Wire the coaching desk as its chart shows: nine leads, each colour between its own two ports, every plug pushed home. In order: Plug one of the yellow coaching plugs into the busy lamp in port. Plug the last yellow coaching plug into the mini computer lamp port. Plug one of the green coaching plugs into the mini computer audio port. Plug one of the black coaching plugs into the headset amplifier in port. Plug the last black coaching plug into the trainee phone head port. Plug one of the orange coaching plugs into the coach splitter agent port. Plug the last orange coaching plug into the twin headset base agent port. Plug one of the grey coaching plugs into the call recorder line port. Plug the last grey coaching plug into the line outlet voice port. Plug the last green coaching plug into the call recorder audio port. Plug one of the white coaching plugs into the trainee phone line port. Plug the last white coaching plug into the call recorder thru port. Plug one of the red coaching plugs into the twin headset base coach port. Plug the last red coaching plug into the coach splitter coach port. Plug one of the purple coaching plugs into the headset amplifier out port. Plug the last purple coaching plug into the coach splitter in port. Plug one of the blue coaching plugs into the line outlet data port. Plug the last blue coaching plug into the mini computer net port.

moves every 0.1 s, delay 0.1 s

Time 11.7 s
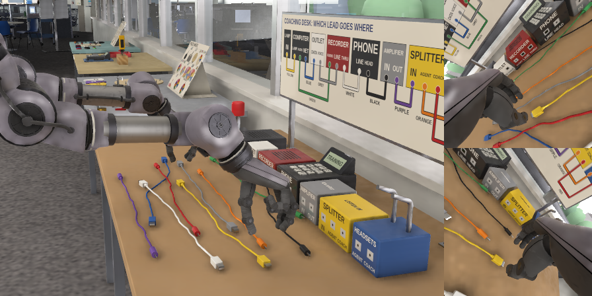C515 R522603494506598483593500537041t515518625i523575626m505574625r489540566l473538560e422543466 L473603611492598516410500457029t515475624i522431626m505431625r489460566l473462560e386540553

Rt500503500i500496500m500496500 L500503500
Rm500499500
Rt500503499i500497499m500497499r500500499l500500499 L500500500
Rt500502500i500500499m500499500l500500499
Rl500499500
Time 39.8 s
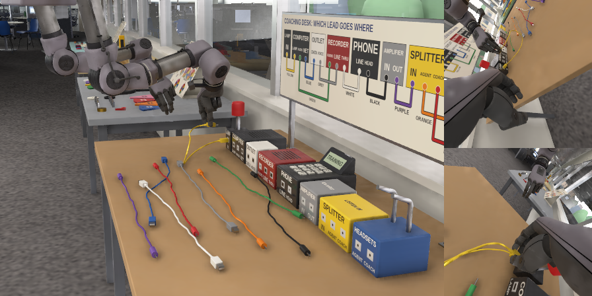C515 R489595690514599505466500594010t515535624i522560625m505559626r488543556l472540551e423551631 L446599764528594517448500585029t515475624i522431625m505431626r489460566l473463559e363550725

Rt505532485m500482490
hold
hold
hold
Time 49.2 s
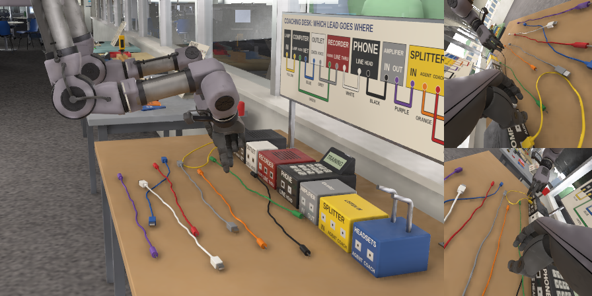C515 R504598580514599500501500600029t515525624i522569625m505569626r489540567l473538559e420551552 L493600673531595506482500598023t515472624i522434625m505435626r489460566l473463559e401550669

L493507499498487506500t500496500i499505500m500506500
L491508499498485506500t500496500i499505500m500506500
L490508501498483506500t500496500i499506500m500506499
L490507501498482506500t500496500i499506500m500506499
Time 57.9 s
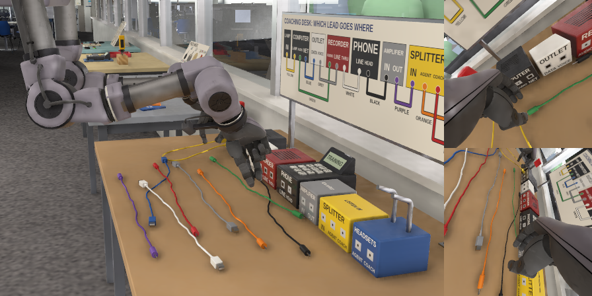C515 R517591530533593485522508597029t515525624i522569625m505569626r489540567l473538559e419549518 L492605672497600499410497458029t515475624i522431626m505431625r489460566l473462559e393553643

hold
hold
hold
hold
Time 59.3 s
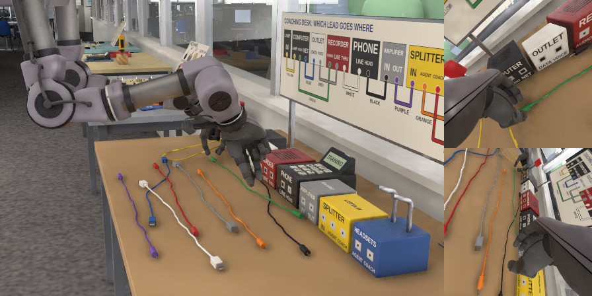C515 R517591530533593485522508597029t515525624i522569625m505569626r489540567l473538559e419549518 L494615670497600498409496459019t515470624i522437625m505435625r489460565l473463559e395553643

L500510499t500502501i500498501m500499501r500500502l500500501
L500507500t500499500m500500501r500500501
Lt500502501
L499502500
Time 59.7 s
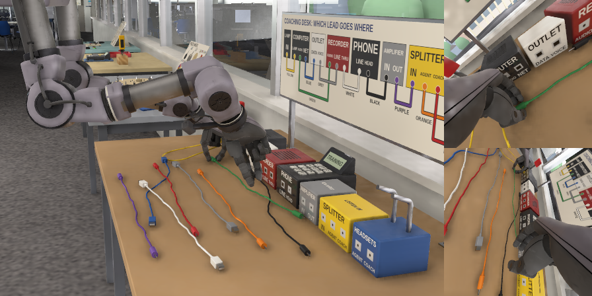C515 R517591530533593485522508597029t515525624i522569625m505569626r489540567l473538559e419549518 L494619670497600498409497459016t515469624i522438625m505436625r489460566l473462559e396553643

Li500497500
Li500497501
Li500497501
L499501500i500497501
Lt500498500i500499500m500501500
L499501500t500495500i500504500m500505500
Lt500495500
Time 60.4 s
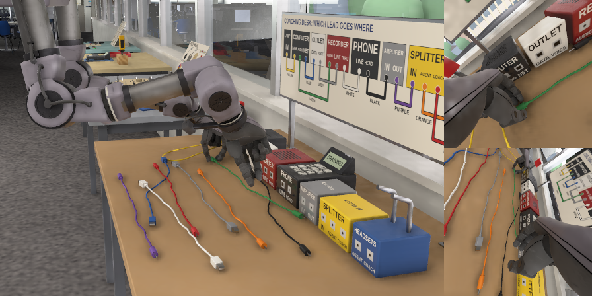C515 R517591530533593485522508597029t515525624i522569625m505569626r489540567l473538559e419549518 L494619670497600498409497459018t515470624i522437625m505437625r489460566l473462560e396553643

Lt500495500m500505500
Li500505500
Lt500500499i500505500m500500499
Lt500494498i500502499m500503499
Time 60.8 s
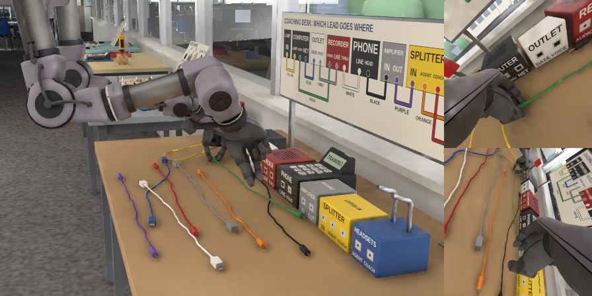C515 R517591530533593485522508597029t515525624i522569625m505569626r489540567l473538559e419549518 L494619670497600498409497459010t515466625i522441625m505441626r489460566l473462560e396553643

Lt501485495i500505497m500507497r500500498l500500498
Lt503477492i499508496m500510496r500500497
Lt503477491i499511496m500511495l500500497
Lr500500497
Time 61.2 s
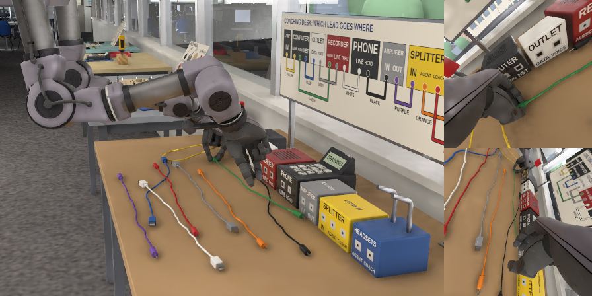C515 R517591530533593485522508597029t515525624i522569625m505569626r489540567l473538559e419549518 L494619670497600498409497459007t515464624i521441625m505442625r489460564l473462558e396553643

Lr500500497l500500498
Ll500500498
Lr500500497l500500498
hold
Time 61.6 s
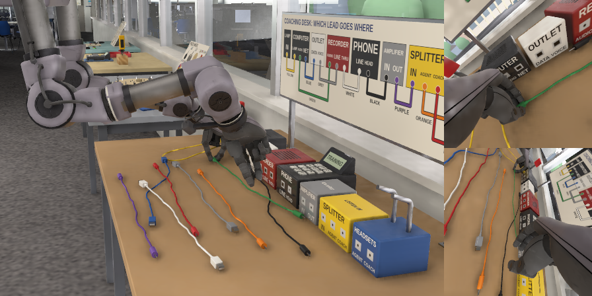C515 R517591530533593485522508597029t515525624i522569625m505569626r489540567l473538559e419549518 L494619670497600498409497459007t515463624i521441625m505442625r489460561l473462555e396553643

L499500500r500499497l500499498
L500496499
L500489499
L501478499500501500500r500499499l500499498
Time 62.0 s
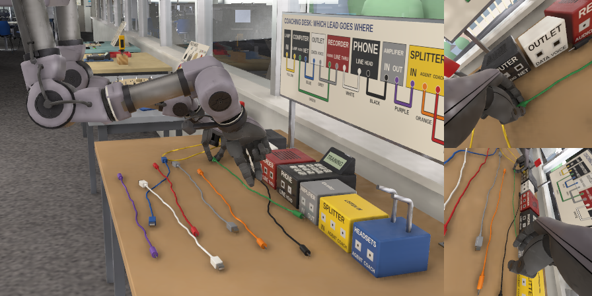C515 R517591530533593485522508597029t515525624i522569625m505569626r489540567l473538559e419549518 L494619670497600498409496459007t515463624i521441625m505442625r488459558l473462553e396553643

L500469501500503501500
L496465509499507504500
L490464519497512506500t503480492r500499499l500499499
L485472530495515507500
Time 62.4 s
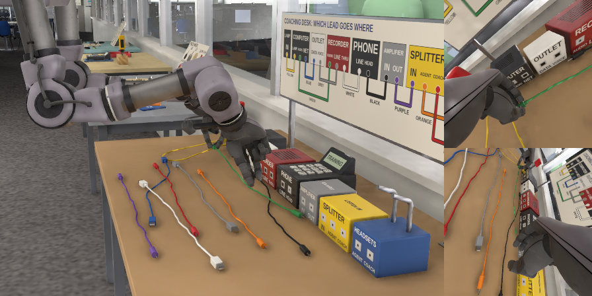C515 R517591530533593485522508597029t515525624i522569625m505569626r489540567l473538559e419549518 L493607671494600498407494463007t515463624i521441625m505442625r488458557l472461551e394553644

L481481537494517507500
L477488542493516507500
L475492545492515506500
L474496548492514506500
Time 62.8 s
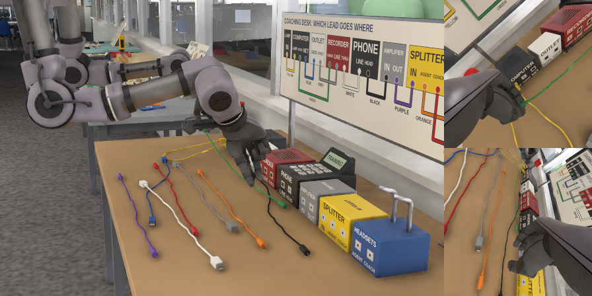C515 R517591530533593485522508597029t515525624i522569625m505569626r489540567l473538559e419549518 L485598685484598493402483486007t515463624i521441625m505442625r488457556l472460551e389549670

L474498550492512505500
L474500550492508504500
L473502550492506503500
L473503550493503503500
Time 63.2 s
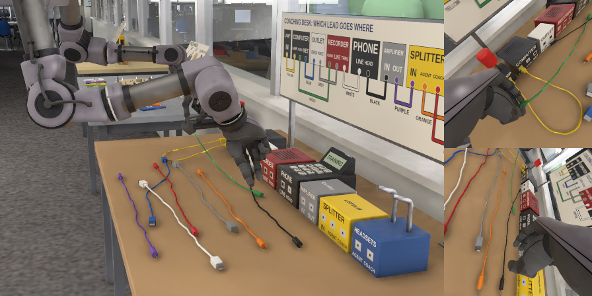C515 R517591530533593485522508597029t515525624i522569625m505569626r489540567l473538559e419549518 L472597707474595485403475507007t515463624i521441625m505442625r488457556l472460551e382527706

L474503549495501502500
L473505548496499501500
L473505549496497500500
L473505549497495500500
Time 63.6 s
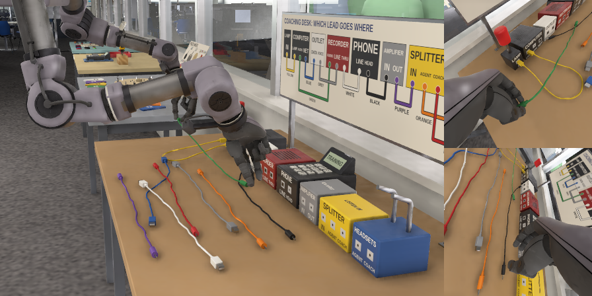C515 R517591530533593485522508597029t515525624i522569625m505569626r489540567l473538559e419549518 L461598725472593478404473511007t516463624i522441625m505442625r488457556l472460551e381516715

L473505548499494499500
L472506547501492498500
L472506546503491498500
L472506547505489498500
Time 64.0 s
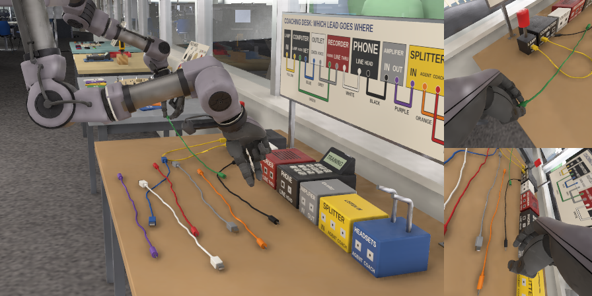C515 R517591530533593485522508597029t515525624i522569625m505569626r489540567l473538559e419549518 L450601746476593474403475503007t516463624i522441625m505442625r488457556l472460551e382508720

L473506546506488497500
L472506545508488496500t501480492i499512495
L473506545510487495500
L475506541510487496500
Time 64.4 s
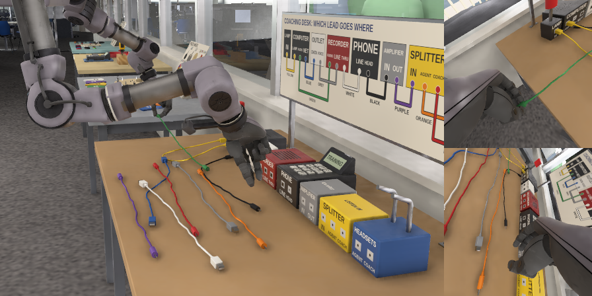C515 R517591530533593485522508597029t515525624i522569625m505569626r489540567l473538559e419549518 L438603766484596478403481484006t515463624i521441625m505442625r488457556l472460551e382506721

L477506536510488496500
L484504526508491497500
L489503517506494498500
L493502513505496498500
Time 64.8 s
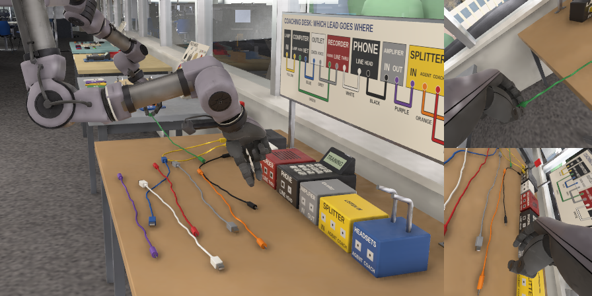C515 R517591530533593485522508597029t515525624i522569625m505569626r489540567l473538559e419549518 L429605781493599489407490466006t515463624i521442625m505442625r488457556l472460551e383507721

L492502513505496498500
L492502513505495499500
L492502512505495499500
L495502507
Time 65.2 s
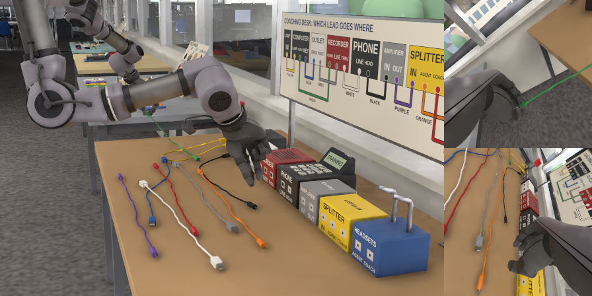C515 R517591530533593485522508597029t515525624i522569625m505569626r489540567l473538559e419549518 L426606787496600496409495459006t515463624i521442625m505442625r488457556l472460551e384508720

hold
hold
hold
hold
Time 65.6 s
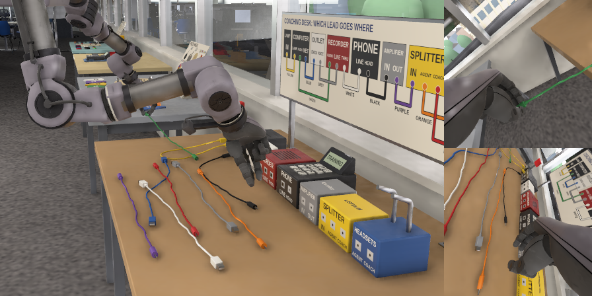C515 R517591530533593485522508597029t515525624i522569625m505569626r489540567l473538559e419549518 L424607789497600499410496457006t515463624i521442625m505442625r488457556l472460551e384509720

hold
L504499495499502500500
L507498489497505500500
L509498483496507499500
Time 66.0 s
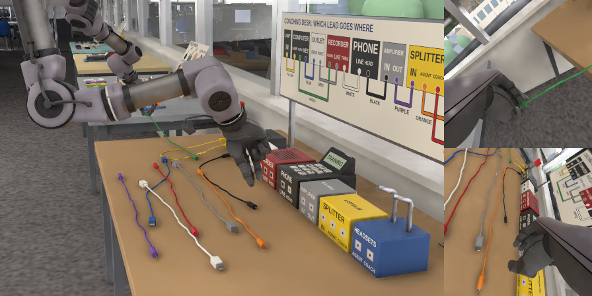C515 R517591530533593485522508597029t515525624i522569625m505569626r489540567l473538559e419549518 L425606788497600498409496459006t515463624i521442625m505442625r488457556l472460551e383508720

L511498479496509499500
L515498473494512499500
L519496467493515499500
L521496462493516499500
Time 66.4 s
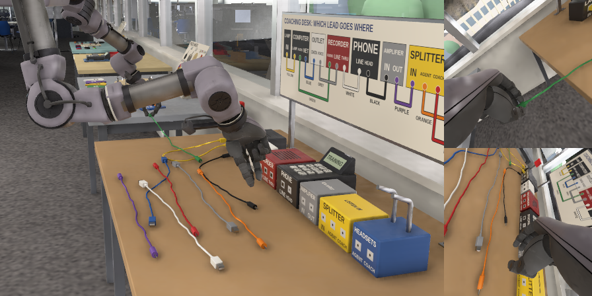C515 R517591530533593485522508597029t515525624i522569625m505569626r489540567l473538559e419549518 L431606777497600491404495473006t515463624i521442625m505442625r488457556l472460551e381505721

L521496460493517499500
L522496459493518498500
L523495460493518497500
L522496461494517497500
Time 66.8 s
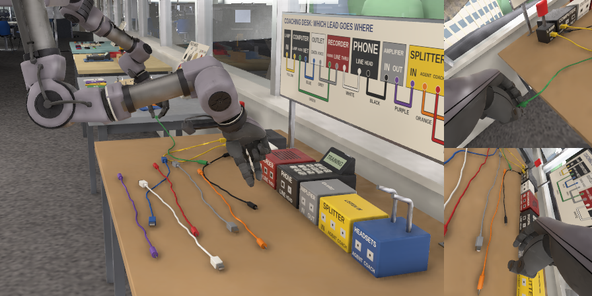C515 R517591530533593485522508597029t515525624i522569625m505569626r489540567l473538559e419549518 L439604762496599484400495497006t515463624i521442625m505442625r488457556l472460551e380504722

L523496459494518497500
L522496459495518496500
L522496460496517496500
L522496459496518496500
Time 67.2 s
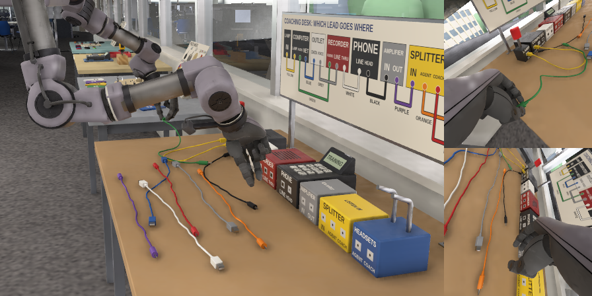C515 R517591530533593485522508597029t515525624i522569625m505569626r489540567l473538559e419549518 L449602745495597477403500523006t515463624i521442625m505442625r488457556l472460551e381507720

L522496458496518496500
L523496458497518495500t503480492i499511496m500511494
L522496459498517495500
L523496458498517494500
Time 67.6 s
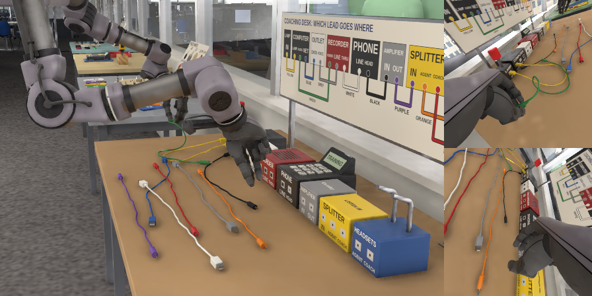C515 R517591530533593485522508597029t515525624i522569625m505569626r489540567l473538559e419549518 L458601727495596474412508548006t515463624i521442625m505442625r488457556l472460551e384513717

L523496457499517494500
L523496457500517494500
L523495456500518493500
L524495455500517493500
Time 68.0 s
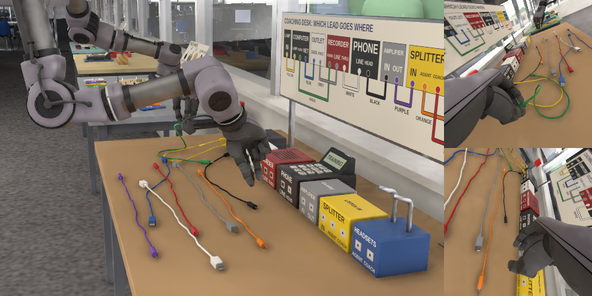C515 R517591530533593485522508597029t515525624i522569625m505569626r489540567l473538559e419549518 L468599708496597474428515568006t515464624i521442625m505443625r488457556l472460551e388522711

L524496456500517493500
L523496455501517492500
L523496455502516492500
L520496461502513493500
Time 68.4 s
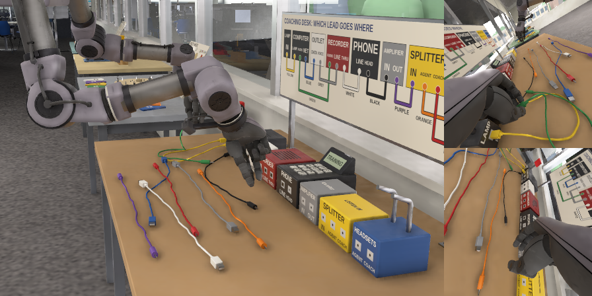C515 R517591530533593485522508597029t515525624i522569625m505569626r489540567l473538559e419549518 L479597689501597476451522584006t515464624i521442625m505443625r488457556l472460551e395533700

L518496466502512494500
L513497476502508496500
L508498484501505497500
L506499488500504498500
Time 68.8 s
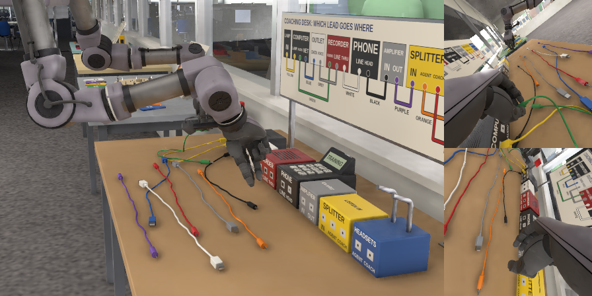C515 R517591530533593485522508597029t515525624i522569625m505569626r489540567l473538559e419549518 L486596675505597478468522592006t515464624i521442625m505443625r488457556l472460551e402540690

L505499490500504498500
L504499493
hold
hold
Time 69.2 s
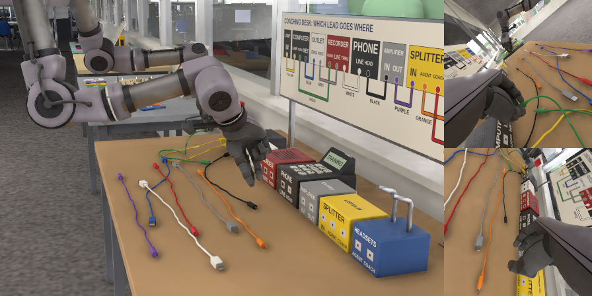C515 R517591530533593485522508597029t515525624i522569625m505569626r489540567l473538559e419549518 L489595670507597478473523594006t515464624i521442625m505443625r488457556l472460551e405541686

hold
hold
L500500500501500500500 B501501499
B505507494
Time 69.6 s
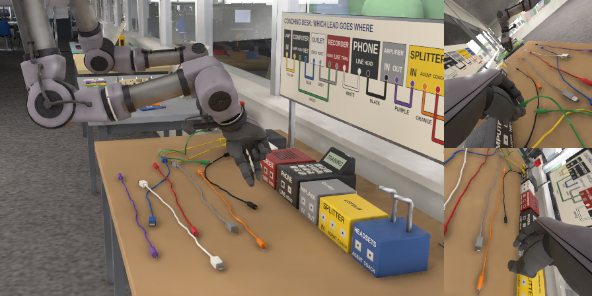C515 R517591530533593485522508597029t515525624i522569625m505569626r489540567l473538559e419549518 L489595670507597478473523593006t515464624i521442625m505443625r488457556l472460551e405541686

B510514488
B512516487
B508511492
hold
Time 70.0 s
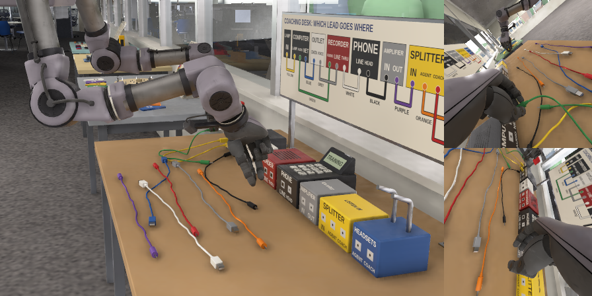C515 R519591532533593484525508597029t515525624i522569625m505569626r489540567l473538559e421549523 L495595673507598479476522595006t515464624i521442625m505443625r488457556l472460551e411542691

hold
L498501499
hold
hold
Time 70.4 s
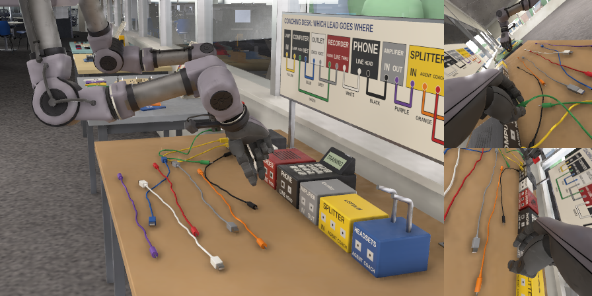C515 R519591532533593484525508597029t515525624i522569625m505569626r489540567l473538559e421549523 L494595673506597479476522594006t515464624i521442625m505443625r488457556l472460551e411542691

Li499512495m500510495
hold
hold
hold
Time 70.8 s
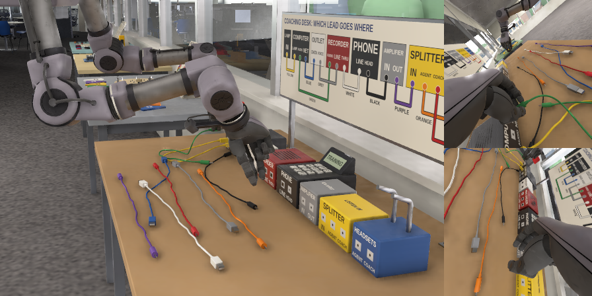C515 R519591532533593484525508597029t515525624i522569625m505569626r489540567l473538559e421549523 L495595673506598479476522594006t515464624i521442625m505443625r488457556l472460551e411542691

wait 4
L500500499
hold
hold
hold
L500504500500500499500
L500509500500500498500
L501516500501501497500
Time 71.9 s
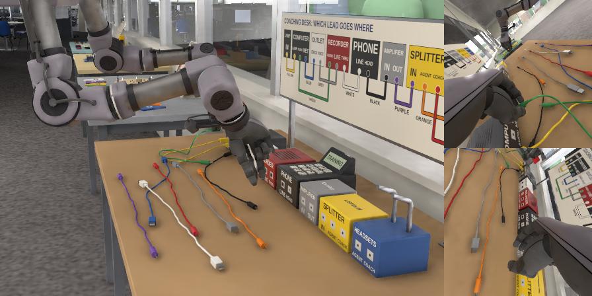C515 R519591532533593484525508597029t515525624i522569625m505569626r489540567l473538559e421549523 L495596673507597479476522595006t515464624i521442625m505443625r488457556l472460551e411542691

L503523500501501495500
L506528501501501494500
L509530503502501495500
L513522504
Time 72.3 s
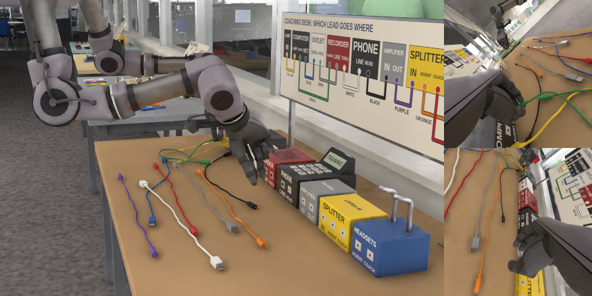C515 R519591532533593484525508597029t515525624i522569625m505569626r489540567l473538559e421549523 L496605673513597480479523595006t515464624i521442625m505443625r488457556l472460551e413543687

L516513504501500499500
L514506504
L511503503
L507501502
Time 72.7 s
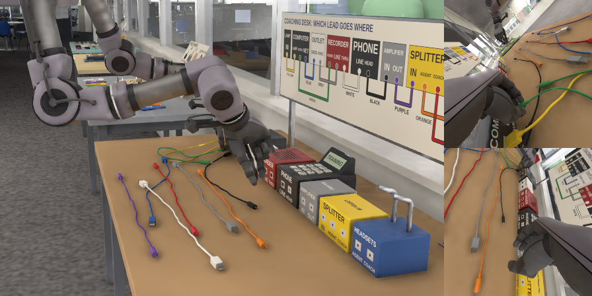C515 R519591532533593484525508597029t515525624i522569625m505569626r489540567l473538559e421549523 L502612675515597481480522595006t515464624i521442625m505443625r488457556l472460551e422542684

L505500501t501479492m500509496
L504500501
L504500502
L504500502500500499500
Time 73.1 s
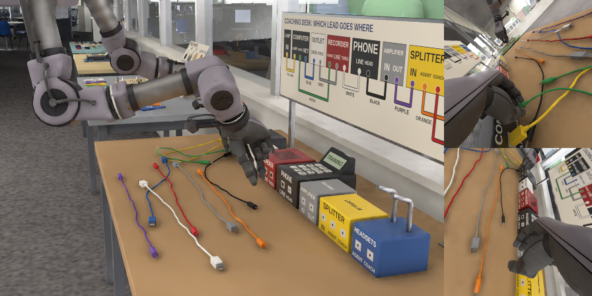C515 R519591532533593484525508597029t515525624i522569625m505569626r489540567l473538559e421549523 L505612676515597481480522595006t514464624i521442625m505442625r488457556l472460551e425542684

L503499501
L504498501501498497500
L505497501501497496500
L505497502501498495500
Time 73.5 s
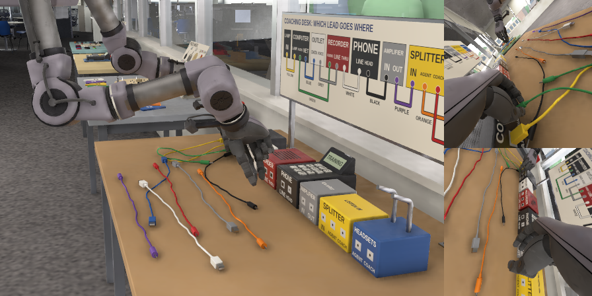C515 R519591532533593484525508597029t515525624i522569625m505569626r489540567l473538559e421549523 L505612676517597481479522595006t515464624i521442624m505442625r488457556l472460551e425541684

L506496503501499495500
hold
L507497502
hold
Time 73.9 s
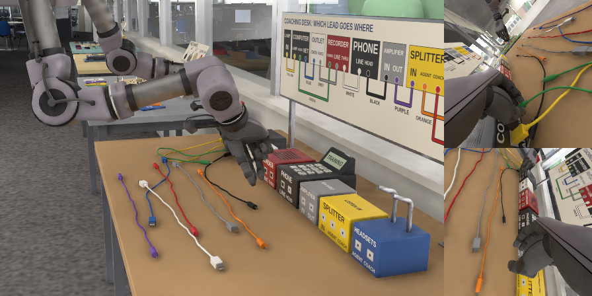C515 R518591532533593484525508597029t515525624i522569625m505569626r489540567l473538559e421549523 L505612676521596483479522595006t515464624i521442624m505442625r488457556l472460551e423542684

hold
L504497502500498500500
L502497501499496502500
L500498500499496504500
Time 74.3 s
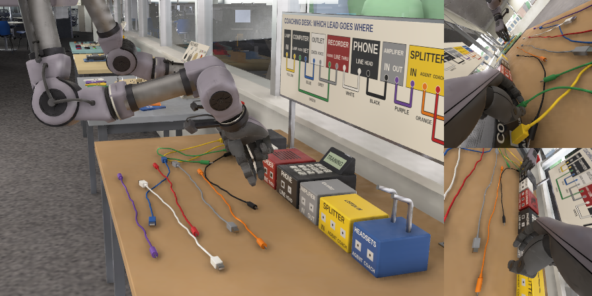C515 R518591532533593484525508597029t515525624i522569625m505569626r489540567l473538559e421549523 L505612676521596483478522595006t515464624i521442624m505442625r488457556l472460551e422542684

L498499500499496504500
L498499499
L498500499
hold
